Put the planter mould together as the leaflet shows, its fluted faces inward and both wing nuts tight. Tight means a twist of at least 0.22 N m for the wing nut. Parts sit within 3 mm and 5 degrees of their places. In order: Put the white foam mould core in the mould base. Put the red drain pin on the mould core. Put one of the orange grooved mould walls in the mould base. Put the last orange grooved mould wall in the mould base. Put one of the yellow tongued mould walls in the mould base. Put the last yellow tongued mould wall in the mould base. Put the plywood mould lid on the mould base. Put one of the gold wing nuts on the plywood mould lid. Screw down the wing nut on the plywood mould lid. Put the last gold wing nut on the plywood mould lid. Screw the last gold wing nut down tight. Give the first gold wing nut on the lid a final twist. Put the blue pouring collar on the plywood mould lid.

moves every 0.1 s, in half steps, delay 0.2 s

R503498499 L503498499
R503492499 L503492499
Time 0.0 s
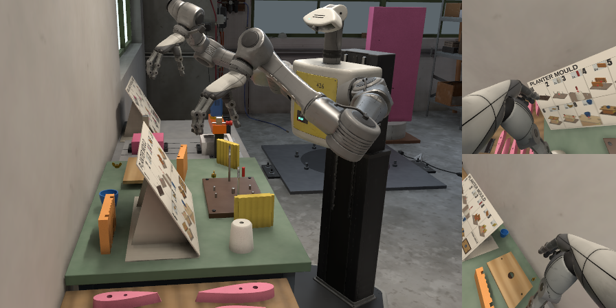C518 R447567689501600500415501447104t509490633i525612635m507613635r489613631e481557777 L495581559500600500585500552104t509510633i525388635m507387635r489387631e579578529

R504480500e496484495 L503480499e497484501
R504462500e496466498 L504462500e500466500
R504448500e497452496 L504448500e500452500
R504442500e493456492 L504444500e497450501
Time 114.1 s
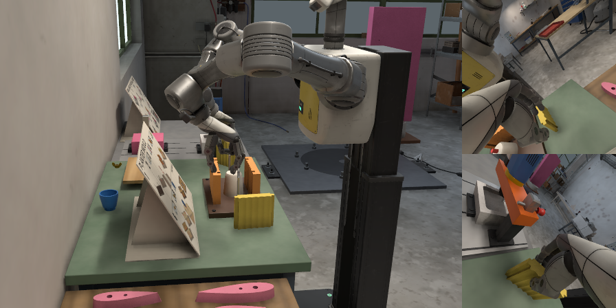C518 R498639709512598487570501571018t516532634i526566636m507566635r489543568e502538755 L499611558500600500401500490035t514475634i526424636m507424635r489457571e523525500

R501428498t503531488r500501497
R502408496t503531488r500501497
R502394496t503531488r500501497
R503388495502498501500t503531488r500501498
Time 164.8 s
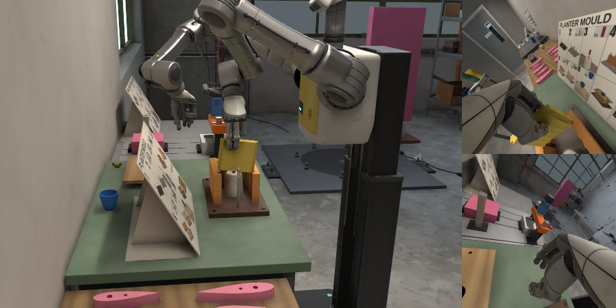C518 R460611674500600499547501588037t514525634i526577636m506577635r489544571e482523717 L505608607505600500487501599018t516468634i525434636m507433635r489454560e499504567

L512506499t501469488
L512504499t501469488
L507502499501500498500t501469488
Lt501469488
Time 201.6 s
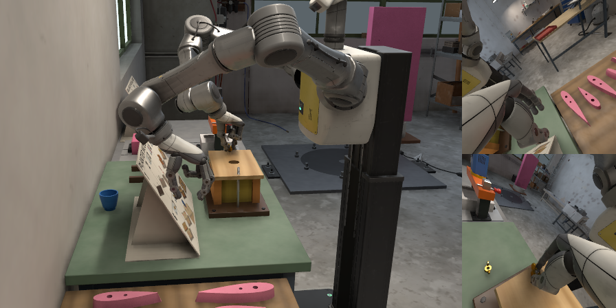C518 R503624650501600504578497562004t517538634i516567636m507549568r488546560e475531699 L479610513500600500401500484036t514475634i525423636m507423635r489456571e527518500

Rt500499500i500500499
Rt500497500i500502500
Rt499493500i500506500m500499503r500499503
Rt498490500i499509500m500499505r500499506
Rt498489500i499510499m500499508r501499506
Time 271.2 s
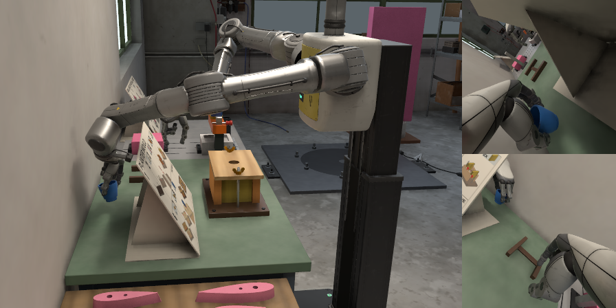C518 R452630684501600500404501473025t514522634i516579635m507547580r489544571e509536762 L410642598476597503487500401048t513483634i526421635m507417635r489456569e490557545

L504422497t501485498i499508499m499507499r500499497
L504406497t501485498r500499497e499444488
L503392499t501485498r500499497e498432492
L504388502t501485498e503432495
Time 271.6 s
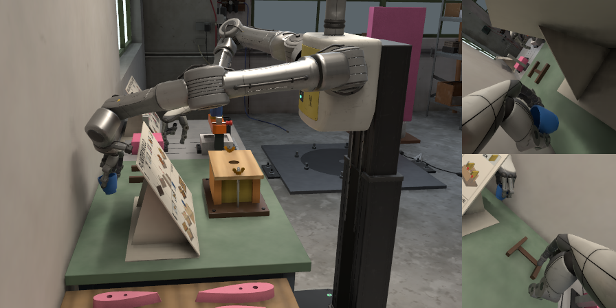C518 R452630684501600500404501473025t514522634i516579635m507547580r489544571e509536762 L410634598475597503487500401048t513484634i526421635m507418635r489456564e490551541

L504384502t501485498r500499498e504436497
L504382500t501485498e505440498
L507378499t501485498r500499499e507438499
L513380500500502500500t501485498e510440498
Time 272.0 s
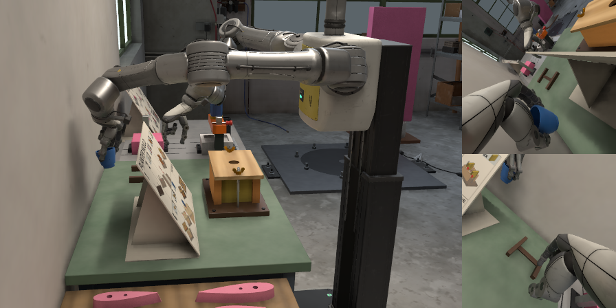C518 R452630684501600500404501473025t514522634i516579635m507547580r489544571e509536762 L410615598475597503487499401048t513484634i526421636m506418635r489455561e492536538

L529386502502506501500t501485498e516442488
L548396508502510501500t501485498e523444478
L570416513501514503500t501485498e529448468
L590438519503518504500t500485498e535454460
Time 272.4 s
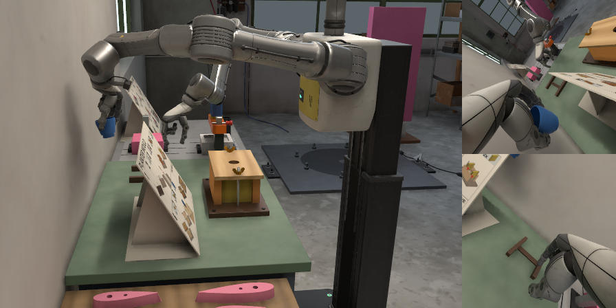C518 R452630684501600500404501473025t514522634i516579635m507547580r489544571e509536762 L413588599475597504485500401048t513484634i526421636m506418635r489454560e495522535

L604462522504522505500t500485498e536466454
L610480523504522505500t500485498m500507498e536476454
L615494523504524505500t500485498e535482455
L617500522504524505500t500485498e533488459
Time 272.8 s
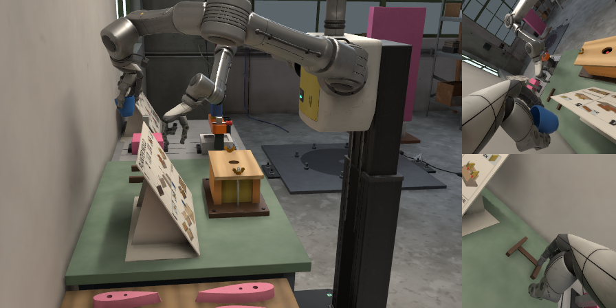C518 R452630684501600500404501473025t514522634i516579635m507547580r489544571e509536762 L426575602472596507476500403048t513484634i526421636m506418635r489454560e503511526

L619502523505524503500t500485498e531490462
L617502522505524503500t500485498e529492468
L617498522505524503500t500485498e528492469
L618498520505524503500t500485498e526494473
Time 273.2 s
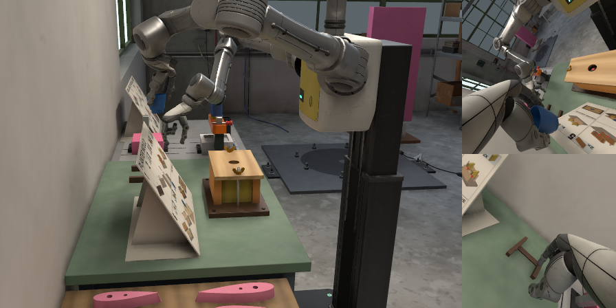C518 R452630684501600500404501473025t514522634i516579635m507547580r489544571e509536762 L452574608470594515459501409048t513484634i526422636m507418635r489454560e511506517

L619498523505524503500t500485498e523494478
L619502528507524504500t500485498e518494483
L617508527507524504500t500485498e514498487
L615518523505522503500t500485498e507502490
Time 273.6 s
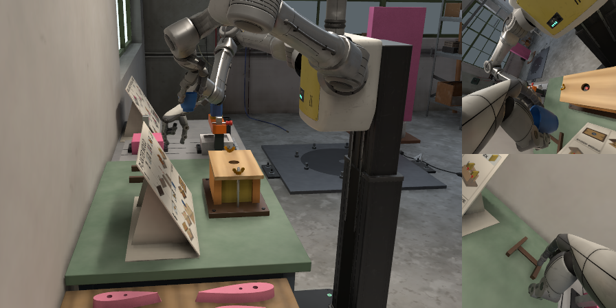C518 R452630684501600500404501473025t514522634i516579635m507547580r489544571e509536762 L475573613470593523445502417048t513484634i526422636m507418635r489454560e518503511

L603536519506520501500t500485498m501507499e498506499
L590554519506520501500t500485498
L572580518506516501500t500485498i498509498e470508527
L556600514504512500500t500485498e460470570
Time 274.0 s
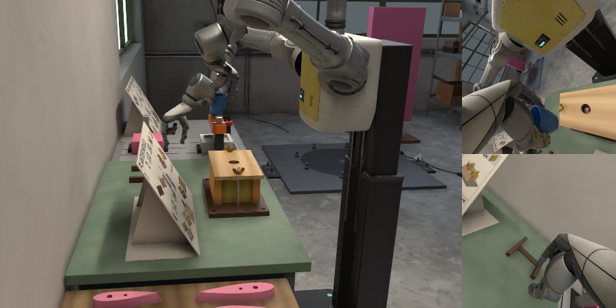C518 R452630684501600500404501473025t514522634i516579635m507547580r489544571e509536762 L495575617470591529434503425048t513484634i526422636m507418635r489454560e521501510

L536610505t500485498e451468587
L516612500t500485498i499508498
L508602498t500485498
L506588494t500485498
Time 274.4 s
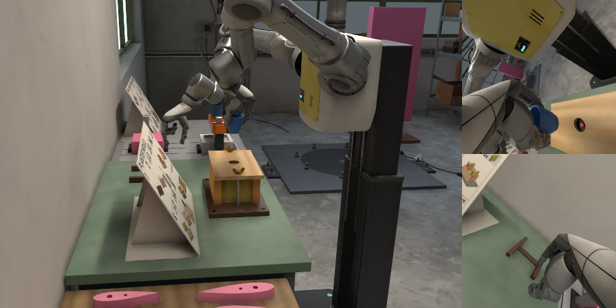C518 R452630684501600501404501473025t514522634i516579635m507547580r489544571e509536762 L509596621473590536427505432048t513484634i525422635m508418635r489454560e513496522

L503566495t500485498
L504546497t500485498
L504524500t500485498
Lt500485498
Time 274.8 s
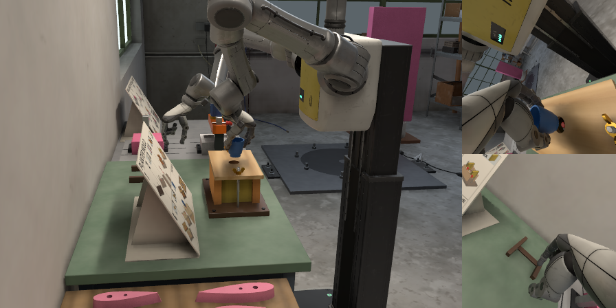C518 R452630684501600501404501473025t514522634i516579635m507547580r489544571e509536762 L510613621474590536426505432048t513484634i526422635m508418635r489454560e504502532

Lt500485498
Lt500485498
Lt500485498
L497500501t500485498
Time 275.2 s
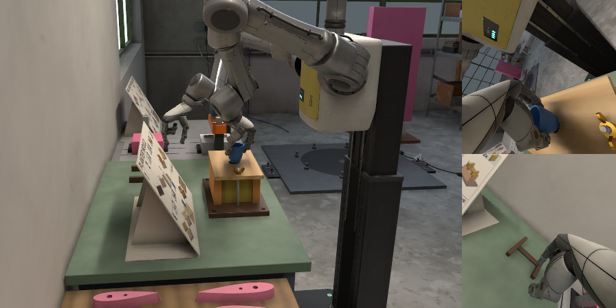C518 R452630684501600500404501473025t514522634i516579635m507547580r489544571e509536762 L510617621473590535426505432048t513484634i526422635m508418635r489454560e502503535

L495502504t500485498
L495502504t500485498
Lt500485498
L503498499501500503500t500485498
Lt500485498
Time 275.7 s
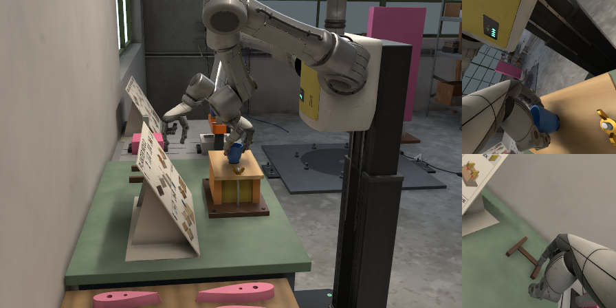C518 R452630684501600500404501473025t514522634i516579635m507547580r489544571e509536762 L509618621473590535427505432048t513484634i526422635m508418635r489454560e501504535

Lt500485498
Lt500485498
L504500497501500498500t500485498
Lt500485498
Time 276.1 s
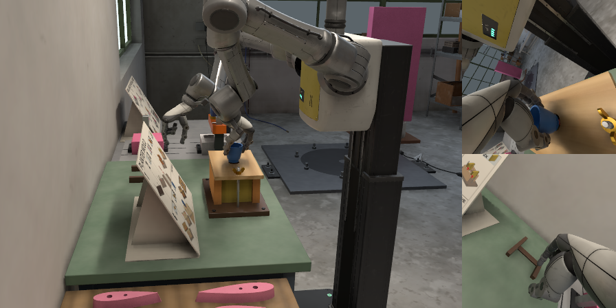C518 R452630684501600500404501473025t514522634i516579635m507547580r489544571e509536762 L508618622472589536426504432048t513484634i526422635m508418635r489454560e501503536

L504506497t500485498
L505510498t500485498
Lt500485498
Lt500485498m499507498
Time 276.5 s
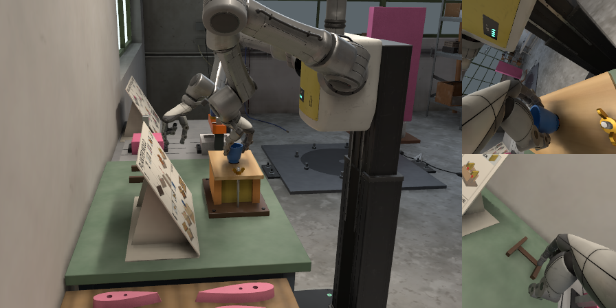C518 R452630684501600500404501473025t514522634i516579635m507547580r489544571e509536762 L509618621473589536426505432048t513484634i526422635m508418635r489454560e501505535

Lt500485498
Lt500485498i499508499
L503500499t500485498
L503504499t500485498
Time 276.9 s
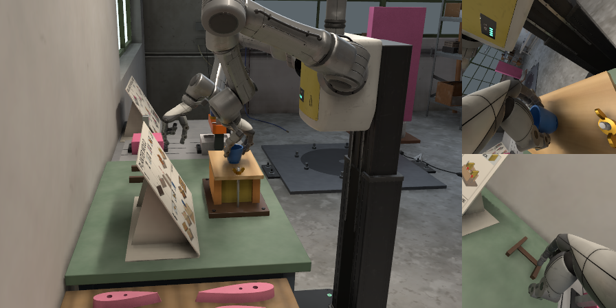C518 R452630684501600500404501473025t514522634i516579635m507547580r489544571e509536762 L509619622473589536426505432048t513484634i526422635m507418635r489454560e500505536

L503508499t500485498
L504510497t500485498
L504508497t500485498
Lt500485498
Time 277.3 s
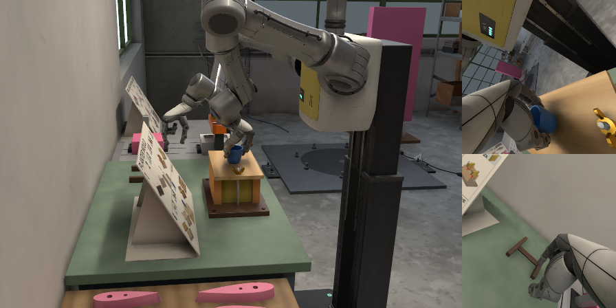C518 R452630684501600500404501473025t514522634i516579635m507547580r489544571e509536762 L509620622473589536427505432048t513484634i526422635m507418635r489454560e500506537

L503500499t500485498
Lt500485498
Lt500485498
Lt500485498
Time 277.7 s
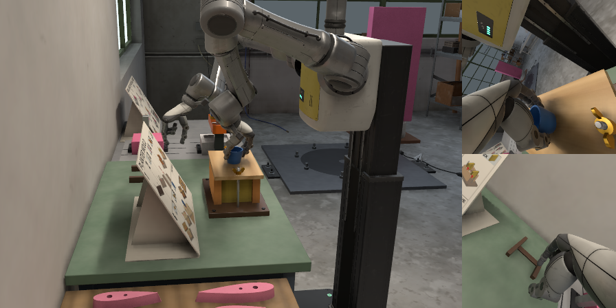C518 R452630684501600500404501473025t514522634i516579635m507547580r489544571e509536762 L509621621473589536426505432048t513484634i526422635m507418635r489454560e500506537

Lt500485498
Lt500492499i499504499m500503499
Lt500501500i500501500m500501500
Li500499500m500499500
hold
Lt500501500i500499500m500499500
Li500499500m500499500
Lt499505500i500494500m500495500r500500501
Lt499507500i500488500m500492500r500502505
Li500488500m500492500r500501506
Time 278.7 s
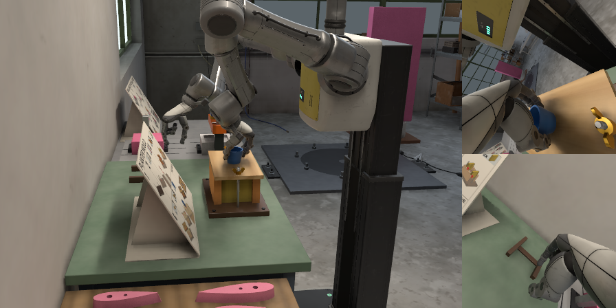C518 R452630684501600500404501473025t514522634i516579635m507547580r489544571e509536762 L509622621473589536426505432052t513486634i526420636m507416635r489454560e500507537

Lr500501506
Lt500499500r500501506
Lt500499500m500499500
Lr500501503
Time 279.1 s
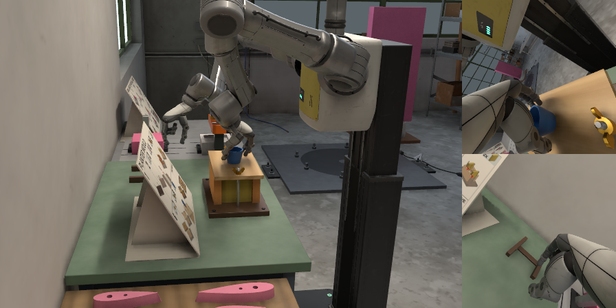C518 R452630684501600500404501473025t514522634i516579635m507547580r489544571e509536762 L509622621473589536426505432069t512493634i526408636m507408635r489455565e499507537

hold
hold
L504480497
L504456497
L506432489498500499500
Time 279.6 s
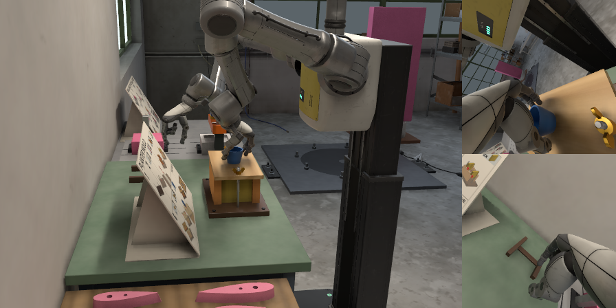C518 R452630684501600500404501473025t514522634i516579635m507547580r489544571e509536762 L509621621473589536426505432069t512492634i526406636m507407635r489457571e499507537

L503422477496500498500e550486420
L501436444492500494500e562514388
L498456410489500487500e572536375
L499470391487502486500e577540382
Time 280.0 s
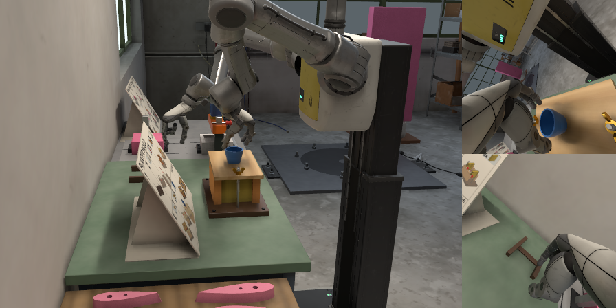C518 R452630684501600500404501473025t514522634i516579635m507547580r489544571e509536762 L509612620474590535427505432069t512492634i526406636m507407635r489457571e507501528

L500472386485502485500e575526406
L501472392483502484500e570512429
L502470399483500484500e564502448
L502474412487500486500e553498465
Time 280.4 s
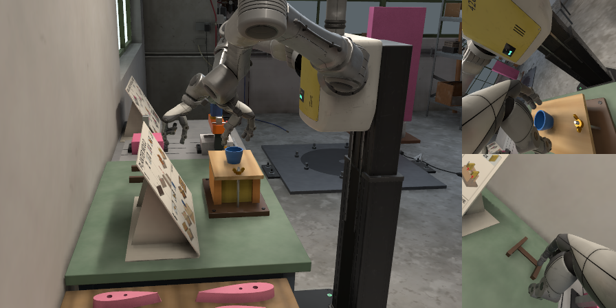C518 R452630684501600501404501473025t514522634i516579635m507547580r489544571e509536762 L509602599481594527426505433069t512492634i526406636m507407635r489457571e523506505

L498480427488502489500
L499490456
hold
L501500498
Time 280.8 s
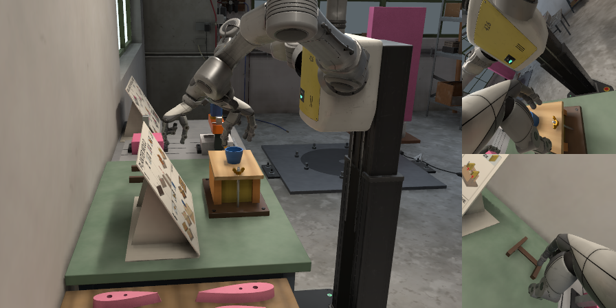C518 R452630684501600500404501473025t514522634i516579635m507547580r489544571e509536762 L509597582489597520427506432069t512492634i526406636m507407635r489457571e535506495

hold
hold
hold
hold
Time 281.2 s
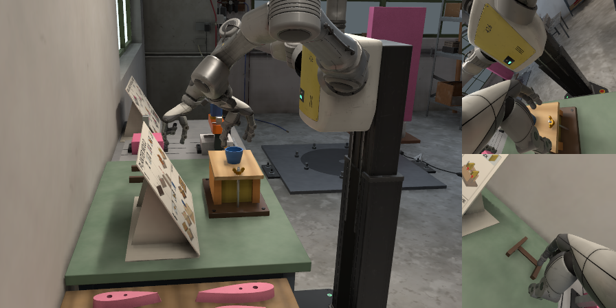C518 R452630684501600501404501473025t514522634i516579635m507547580r489544571e509536762 L509596578491598518426505433069t512492634i526406636m507407635r489457571e536506495

hold
hold
hold
hold
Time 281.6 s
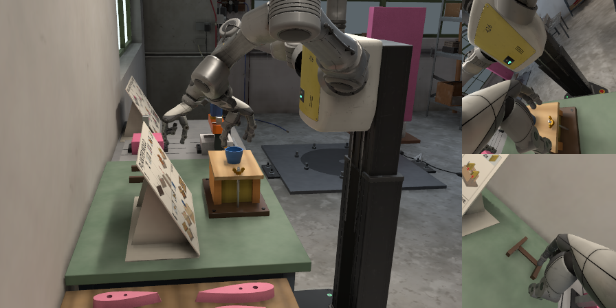C518 R452630684501600501404501473025t514522634i516579635m507547580r489544571e509536762 L509596578491598517426505433069t512492634i526406636m507407635r489457571e536506495

hold
hold
hold
hold
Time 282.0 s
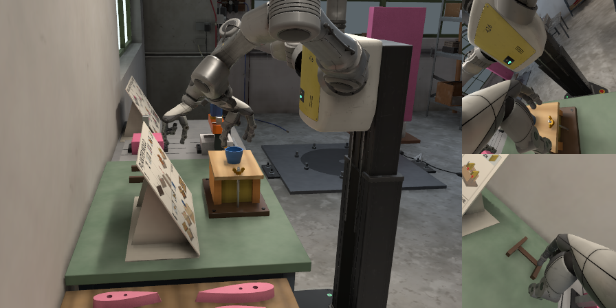C518 R452630684501600501404501473025t514522634i516579635m507547580r489544571e509536762 L509596578491598517426505433069t512492634i526406636m507407635r489457571e536506495

done
